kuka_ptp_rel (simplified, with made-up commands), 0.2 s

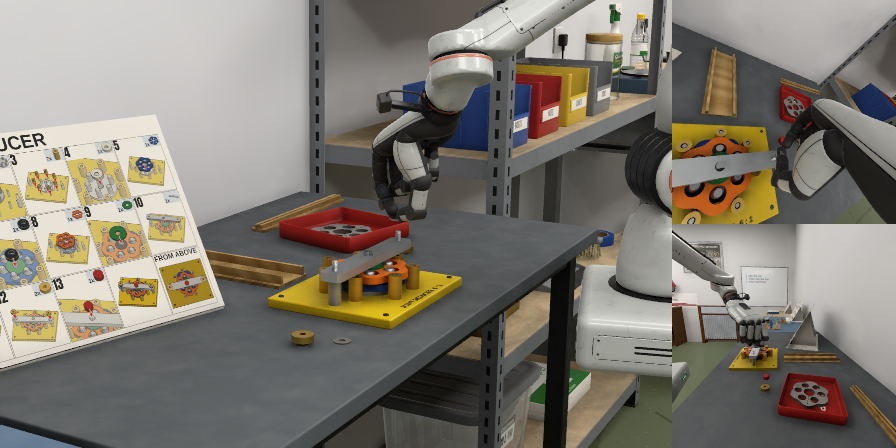R joints -23 -12 135 -63 65 82, 464 36 96, 0 -1 -100, 63 -78 0, 6, tips 25 47 155, 25 85 156, 9 64 90, -14 61 80, -32 60 72. Torso joints 450. Base. Camera 159 1693 501, 23 -94 -24, -97 -24 0

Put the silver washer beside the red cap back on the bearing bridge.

PTP_REL {A1 -0.13, A2 1.04, A3 0.42, A4 -0.36, A5 -1.15, A6 1.73}
GRIP(0.0)
